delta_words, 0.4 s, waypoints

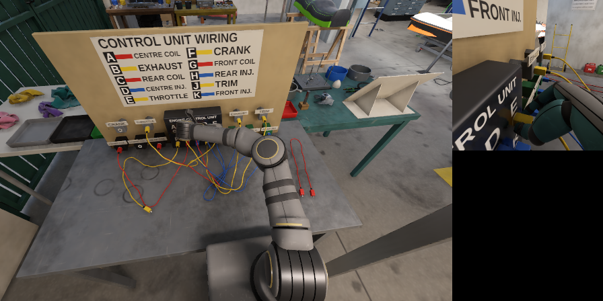R -49 569 625, -6 73 68, 100 -1 10, 3, tips 13 29 103, 14 51 105, 5 38 53. Base. Head -8 49. Camera 707, 0 75 66, 100 0 0

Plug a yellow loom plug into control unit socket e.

R down 1 tipaway 0 open 6t498495500i500506500m500500501 B500500500
